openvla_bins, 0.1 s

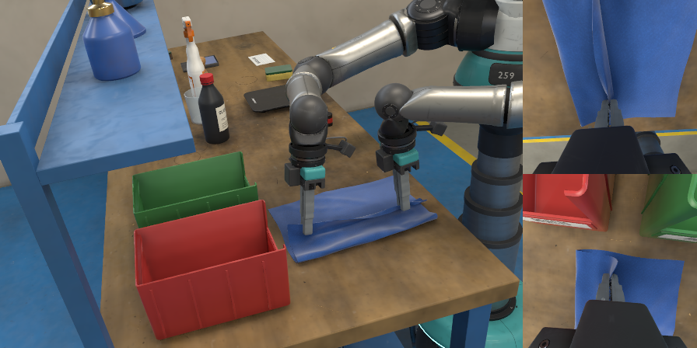R 88 103 972, 2 92 39, -26 -38 89, 2. L 289 58 1013, 22 82 53, -27 -47 84, 2. Camera 622, -12 -85 -51

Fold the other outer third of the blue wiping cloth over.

127 125 125 125 130 122 0 127 124 127 122 126 132 7
